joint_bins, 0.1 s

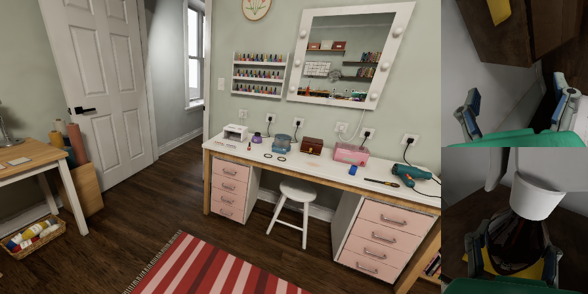R joints 106 -4 51 82 -150 -48 116, 683 81 1058, 87 26 -42, 28 -96 0, 81. L joints 141 38 23 131 -139 -44 23, 525 307 1076, 70 1 -71, -71 -2 -70, 116. Torso joints 400. Base. Camera 2959 -289 1353, -82 -41 -40, -46 89 5

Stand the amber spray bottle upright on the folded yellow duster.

125 128 127 126 126 128 129 157 128 128 128 128 128 128 128 255 128 128 128 128
